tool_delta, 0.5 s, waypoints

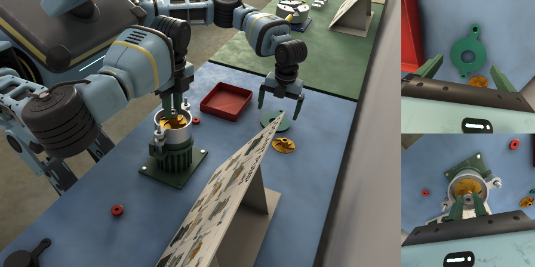R -57 515 699, 0 100 0, 65 0 76, 24. L 276 650 898, -1 100 1, 89 1 -46, 110. Base. Camera 707, 2 65 76, 100 -3 0

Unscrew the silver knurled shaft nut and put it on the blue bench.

R499499501500500382476 L500500500500499499500 B500500500
